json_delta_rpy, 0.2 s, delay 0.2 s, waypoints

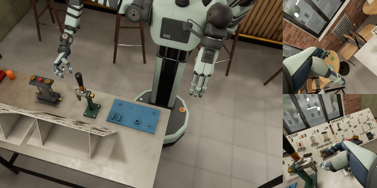R 398 -492 190, 57 72 -41, 79 -62 0, 34, tips 12 16 105, 20 63 106, 5 63 105, -8 34 55. L 551 112 552, 0 0 -100, -100 0 0, 81, tips 13 10 103, 18 -89 104, 3 -89 105, -11 -90 102. Base. Camera 1042 43 1126, -56 -12 -82, -27 96 4

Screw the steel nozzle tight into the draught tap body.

{"done": true}
